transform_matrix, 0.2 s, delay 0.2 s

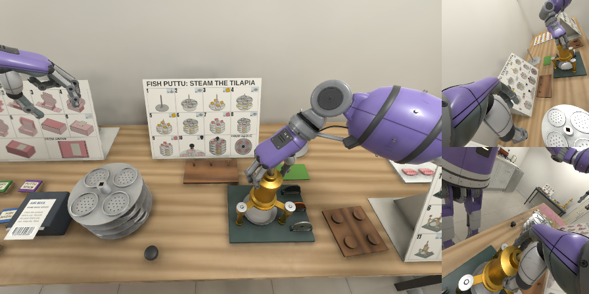R 370 -122 204, 0 -1 -100, -33 94 -1, 59, tips 15 10 125, 24 84 125, 6 84 125, -10 40 61. L 449 355 364, 0 0 -100, -64 77 0, 52, tips 15 -13 125, 24 -80 125, 6 -80 125, -10 -40 66. Base. Head 0 48. Camera 97 -1 622, 67 0 -74, 0 -100 0
right matrix: -0.943 -0.331 0.001 0.370 -0.331 0.943 -0.009 -0.122 0.003 -0.009 -1.000 0.204; gripper: 0.059; thumb: 0.015 0.010 0.125; index: 0.024 0.084 0.125; middle: 0.006 0.084 0.125; ring: -0.010 0.040 0.061
left matrix: -0.769 -0.639 0.000 0.449 -0.639 0.769 -0.002 0.355 0.001 -0.002 -1.000 0.364; gripper: 0.052; thumb: 0.015 -0.013 0.125; index: 0.024 -0.080 0.125; middle: 0.006 -0.080 0.125; ring: -0.010 -0.040 0.066
base: 0.000 0.000 0.000
head: -0.001 0.838

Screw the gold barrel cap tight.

right matrix: -0.869 0.495 0.002 0.369 0.495 0.869 -0.006 -0.121 -0.005 -0.004 -1.000 0.203; gripper: 0.044; thumb: 0.017 0.039 0.120; index: 0.023 0.070 0.124; middle: 0.006 0.071 0.123; ring: -0.010 0.041 0.058
left matrix: -0.769 -0.639 0.000 0.449 -0.639 0.769 -0.002 0.356 0.001 -0.001 -1.000 0.364; index: 0.024 -0.079 0.125
head: -0.001 0.837
